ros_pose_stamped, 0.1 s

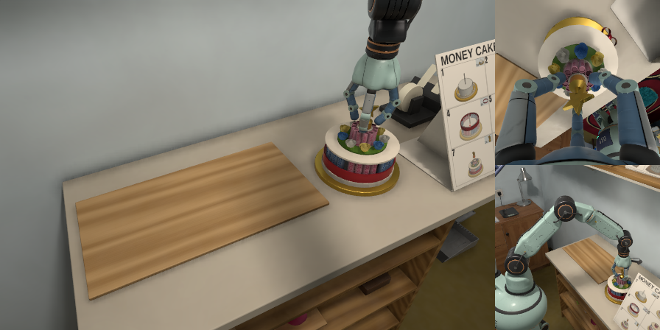R 397 -373 138, 1 0 -100, -100 8 -1, 41, tips 0 -29 147, 25 14 146, -25 14 147. Base. Camera 70 250 552, 59 -50 -63, -66 -75 -3
pose: {position: {x: 0.3974, y: -0.3729, z: 0.1382}, orientation: {x: -0.677, y: 0.736, z: -0.003, w: 0.001}}
gripper: {position: 0.0415}
thumb: {thumb_x: 0.0000, thumb_y: -0.0291, thumb_z: 0.1469}
index: {index_x: 0.0245, index_y: 0.0142, index_z: 0.1464}
middle: {middle_x: -0.0251, middle_y: 0.0142, middle_z: 0.1468}
base: {forward: 0.0000, left: 0.0000, turn_left: 0.000}

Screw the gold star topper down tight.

pose: {position: {x: 0.3974, y: -0.3732, z: 0.1385}, orientation: {x: -0.837, y: 0.547, z: -0.003, w: 0.000}}
thumb: {thumb_x: 0.0000, thumb_y: -0.0294, thumb_z: 0.1465}
index: {index_x: 0.0249, index_y: 0.0140, index_z: 0.1460}
middle: {middle_x: -0.0253, middle_y: 0.0142, middle_z: 0.1469}
